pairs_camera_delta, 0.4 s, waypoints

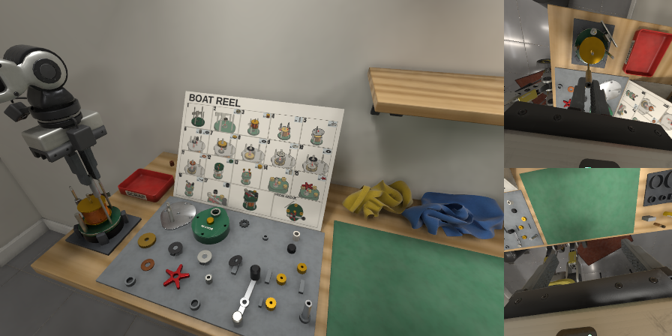R 396 5 199, 0 81 58, 97 13 -18, 110. L -330 16 498, 0 81 58, 39 -54 75, 11. Base. Head 13 36. Camera 482, 0 -81 -58

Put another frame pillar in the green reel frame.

R: position x=+0 y=+0 z=+0 | L: position x=+0 y=+32 z=+22 grip=-11 | base forward=+0 left=+0 turn_left=+0.0
